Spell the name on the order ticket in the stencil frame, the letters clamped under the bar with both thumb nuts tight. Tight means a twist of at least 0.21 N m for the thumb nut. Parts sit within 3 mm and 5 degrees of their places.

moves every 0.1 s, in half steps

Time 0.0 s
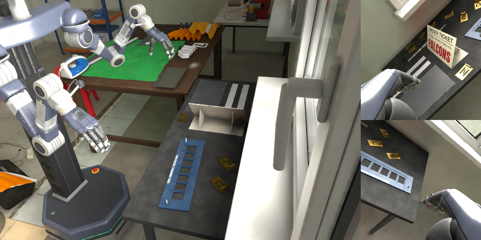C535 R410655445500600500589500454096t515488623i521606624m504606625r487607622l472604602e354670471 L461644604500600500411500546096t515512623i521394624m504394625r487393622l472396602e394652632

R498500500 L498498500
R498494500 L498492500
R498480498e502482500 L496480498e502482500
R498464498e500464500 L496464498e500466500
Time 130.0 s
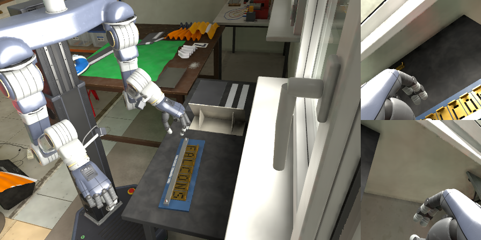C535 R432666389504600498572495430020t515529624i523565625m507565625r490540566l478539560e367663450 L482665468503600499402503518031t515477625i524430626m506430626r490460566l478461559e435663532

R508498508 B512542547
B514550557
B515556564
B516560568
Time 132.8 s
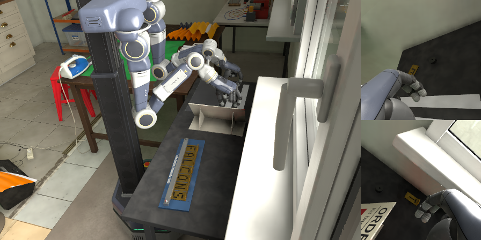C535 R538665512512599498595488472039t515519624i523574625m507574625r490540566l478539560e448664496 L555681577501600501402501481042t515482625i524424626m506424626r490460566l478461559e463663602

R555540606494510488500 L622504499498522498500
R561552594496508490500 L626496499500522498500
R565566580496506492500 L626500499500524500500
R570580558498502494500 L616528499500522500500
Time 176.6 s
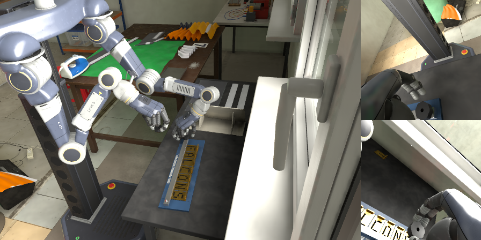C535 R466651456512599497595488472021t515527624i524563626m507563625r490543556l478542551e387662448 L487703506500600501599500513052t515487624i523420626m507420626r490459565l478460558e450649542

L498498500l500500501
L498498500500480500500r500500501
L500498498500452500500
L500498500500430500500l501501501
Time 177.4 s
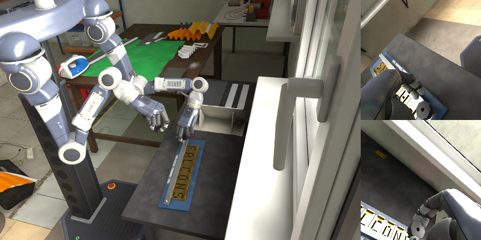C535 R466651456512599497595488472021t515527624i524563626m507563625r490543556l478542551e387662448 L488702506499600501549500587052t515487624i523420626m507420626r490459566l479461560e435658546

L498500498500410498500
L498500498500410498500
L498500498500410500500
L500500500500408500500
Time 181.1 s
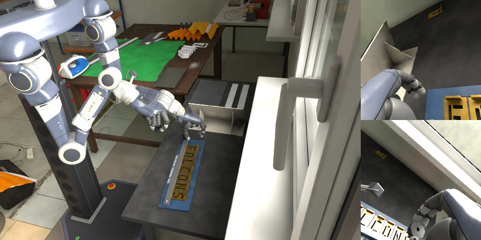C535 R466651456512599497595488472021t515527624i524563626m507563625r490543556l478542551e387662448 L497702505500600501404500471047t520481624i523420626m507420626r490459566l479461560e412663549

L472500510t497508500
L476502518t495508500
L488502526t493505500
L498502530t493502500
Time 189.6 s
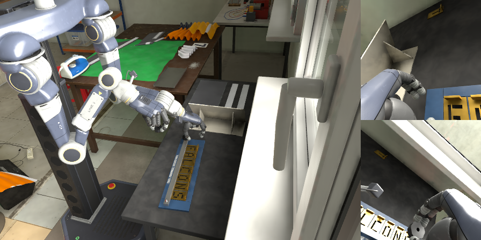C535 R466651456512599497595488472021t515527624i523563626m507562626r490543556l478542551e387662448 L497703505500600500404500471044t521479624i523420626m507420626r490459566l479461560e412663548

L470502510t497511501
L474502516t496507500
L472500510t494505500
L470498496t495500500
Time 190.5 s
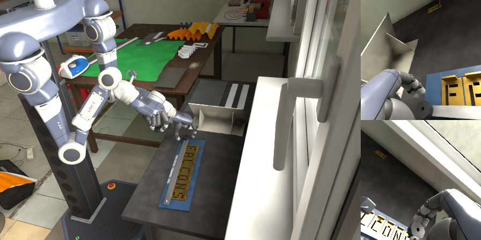C535 R466651456512599497595488472021t515527624i523563626m507562626r490543556l478542551e387662448 L488703506500600501404500471053t515487624i523420626m507420626r490459566l479461560e405663552

L498500500t500495500i500505500
Lt500495500i500505500m500506500
L498500500500502500500t500496500i500505500m500506500
L498500500500514500500t500496500i500506500m500506500
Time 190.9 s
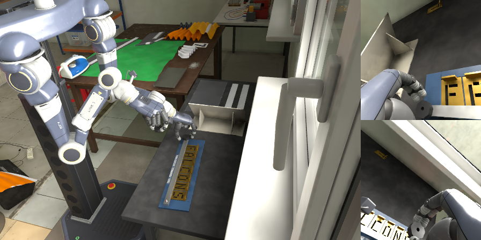C535 R466651456512599497595488472021t515527624i523563626m507562626r490543556l478542551e387662448 L488703506500600501404500471041t515482624i523425626m507426626r490459566l479461560e405663552

L500500502500532500500t500496500i500506500m500506500
L498498502500552500500t500496500i500506500m500506500
L498498500498566500500t500496500i500506500m500506500
L498498500498572500500t500496500i500506500m500506500
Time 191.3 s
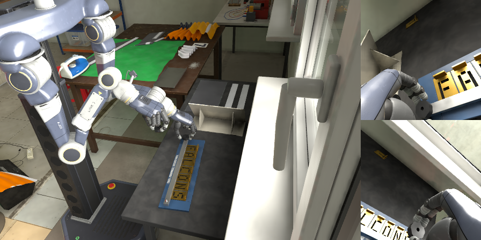C535 R466651456512599497595488472021t515527624i523563626m507562626r490543556l478542551e387662448 L488703506499600500400499508029t515478624i523433626m506434626r490459566l479461560e399663554

L498498500500574500500t500496500i500506500m500501500
L498500500500574498500t500495500i500506500
L496500500500574498500t500495500i500501499m500499499
L496500502500574500500t500494498i500506498m500505498l500500499
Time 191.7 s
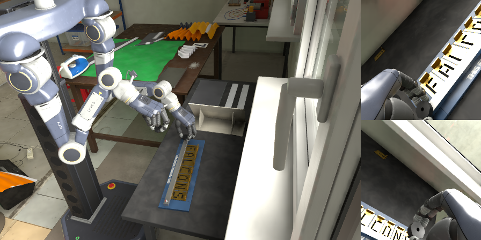C535 R466651456512599497595488472021t515527624i523563626m507562626r490543556l478542551e387662448 L488703506500600501420500559024t515474625i524436626m506435626r490459566l479461560e398663553

L498500500500574502500t501480493i498513495m499512495r500500498l500500498
L498500500500574500500t503468487i497521492m499519492r500500497l500500497
L498500500498574500500t503467486l501500497
L498498500500574500500t502474491i497516494m500512495r500500497
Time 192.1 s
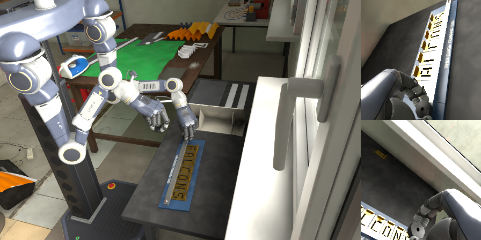C535 R466651456512599497595488472021t515527624i523563626m507562626r490543556l478542551e387662448 L488703506500600500464500593019t515472624i525438625m506438625r490460563l479461557e408663549

L498498500500574500500r500500497l501499497
L498498500500574500500i497516495e574492496
L498498500500574500500r500500497l500500498
L498498500500574500500t503472490i497516494m499512495l500500498
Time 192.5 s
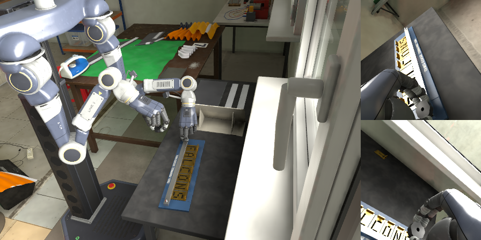C535 R466651456512599497595488472021t515527624i523563626m507562626r490543556l478542551e388662448 L488703506500600500520500598019t515472624i524438626m507438625r491460560l479460554e424662547

L498498500500574500500t503474490i497516494m499511495r499500497l500500498
L498498500500574500500l500499498
L498498500500572500500r500499498
L498498500500572500500
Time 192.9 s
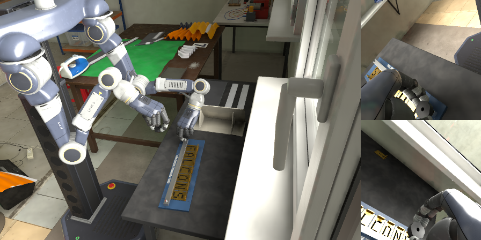C535 R466651456512599497595488472021t515527624i523563626m507562626r490543556l478542551e388662448 L488703506500600500564500577019t516472624i524438626m506438625r490460558l479460552e438657546

L500498500500568500500
L500498500500542500500t502474491r499499499l500499499
Rt500511498i500493498m499495498
Lt502471489i497518493m499513495r499499499
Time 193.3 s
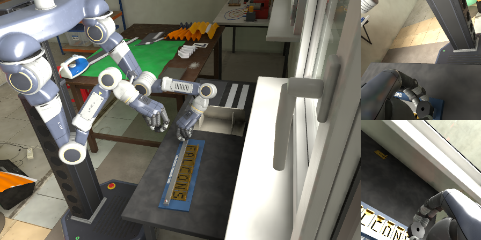C535 R466651456512599497595488472021t515527624i523563626m507562626r490543556l478542551e388662448 L488703506500600500589500546019t516472624i524437626m506438625r490458556l478459551e445653544

Lt501473490m499512495r500498499l500499500
L498498500500500500500t501478492i498514495m500509496r500499500
Lt500492498i499505499m500503499
Lt500501500i500499500m500499500r500501500l500501500
Lt500502500i499498500m500498500r500501500
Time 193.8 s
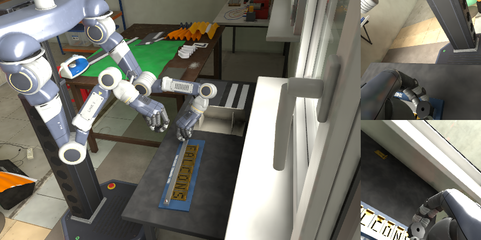C535 R466651456512599497595488472021t514527624i524562626m506562625r490543556l478542551e388662448 L488703506500600500589500546021t516473624i525436626m506437625r490458556l478458551e445653544

Lt500503500i500497500m500497500
Lt500503500i500496500m500496500
Rt502512497 L498498500t500510500i500487499m500488500r500501504l501501504
Lt499509500m500488500l501501503
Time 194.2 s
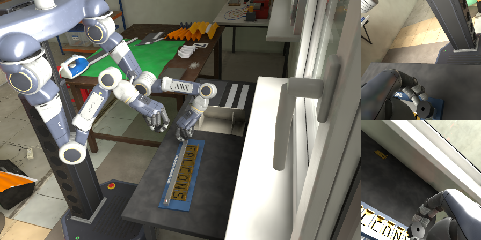C535 R466651456512599497595488472021t514527624i524562626m506562625r490543556l478542551e388662448 L488703506500600500589500546032t516478624i524430626m506431625r490459557l478459552e445653544

Lt499506500r500501507l501501506
hold
Lr500500504l500500503
Lr500500502l500500502
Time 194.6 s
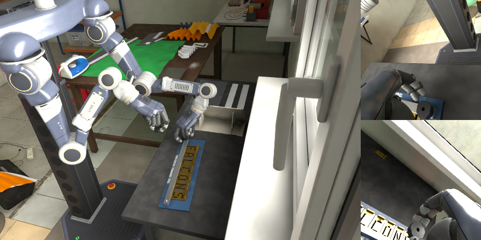C535 R466651456512599497595488472021t515527624i524563626m506562625r490543556l478542551e388662448 L488703506500600500589500546047t515484624i524422625m506422625r490460564l479460557e445653544

L498498500500496500500r500500502
L500500500500480500500
L500500502500458500500l500500501
L498500502500432498500
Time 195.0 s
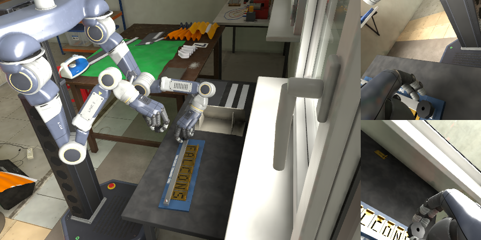C535 R466651456512599497595488472021t515527624i524563626m506562625r490543556l478542551e388662448 L488703506499600500580500560047t515484624i524422625m506422625r490460566l478460559e442655545

L496500500500414498500
L496498500500406500500
L498498500500404500500
L498498500500404500500
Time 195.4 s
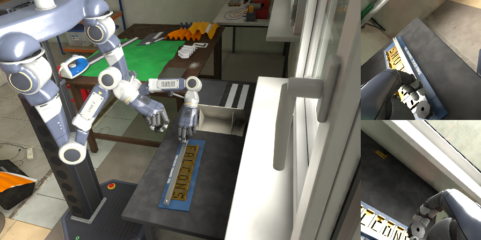C535 R466651456512599497595488472021t515527624i524563626m506562625r490543556l478542551e388662448 L488703506500600500523500597047t515484624i524422625m506422625r490460566l478460559e425661547

L498500498500404500500i500501500
L498500500502404498500
L496498500502404498500
L496498500500408498500
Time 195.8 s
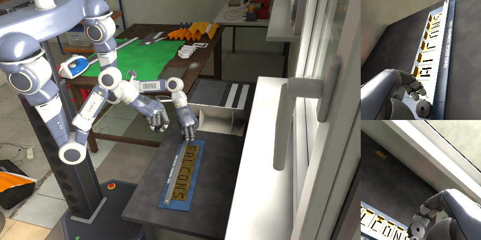C535 R466651456512599497595488472021t515527624i524563626m506562625r490543556l478542551e388662448 L488703506499600501451499587047t515484624i524423625m506422625r490460566l478460559e405664550

L498500498500412498500
Rt503512497i498493497m500496498 L498500498500416500500
L498498498500418500500
L498500498500418498500
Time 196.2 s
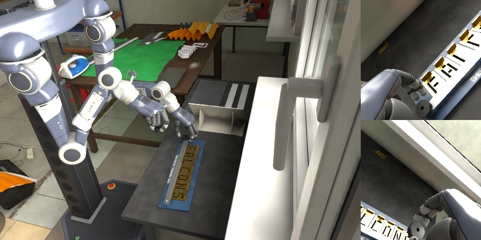C535 R466651456512599497595488472021t516527624i524563625m506562625r490543556l478542551e388662447 L488703506499600500408499539047t515484624i524423625m506422625r490460566l478460559e397663554

L500500498500418498500
L500498498502420500500
L500498500502432500500
L500500500500450498500
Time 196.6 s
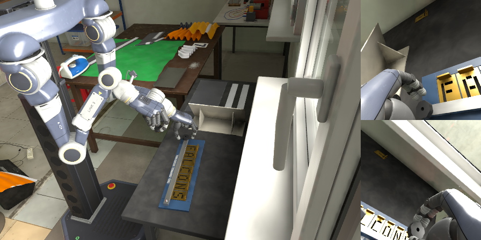C535 R466651456512599497595488472021t516527624i523563625m506562625r490543556l478542551e388662447 L488703506500600500402500482047t515484624i524423625m506422625r490460566l478460559e403663553

L498500500500472500500
hold
Rt500512497i499493498
hold
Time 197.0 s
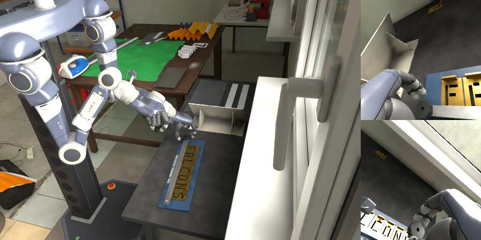C535 R466651456512599497595488472021t516527624i523563625m506562625r490543556l478542551e388662448 L488703506500600500405500470047t515484624i524423625m506422625r490460566l478460559e405664552

Lt500495500i500504500m500505500
hold
Li500504500m500505500
Lt500497500i500504500m500505500
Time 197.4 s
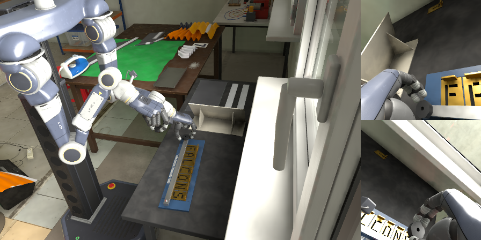C535 R466651456512599497595488472021t515527624i523563625m506562625r490543556l478542551e388662448 L488703506500600500405500470038t515480624i524426625m506427625r490460566l478460559e406664552

Lt500497500i500504500m500505500
Lt500497500i500504500m500505500
Lt500497500i500504500m500505500
Lt500497500i500504500m500505500
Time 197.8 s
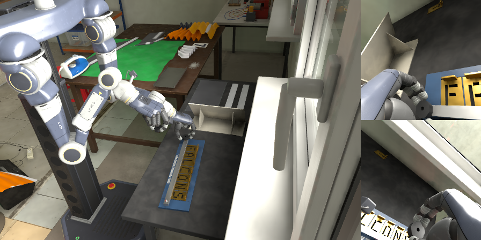C535 R466651456512599497595488472021t515527624i523563625m506562625r490543556l478542551e388662448 L488703506500600500405500470029t515477624i524431625m506433625r490460566l478460559e406664552

Lt500497500i500504500m501500500
Lt500496500i500504500
Li500504500
Lt500496500i499499500
Lt500501500i499501500m500501500
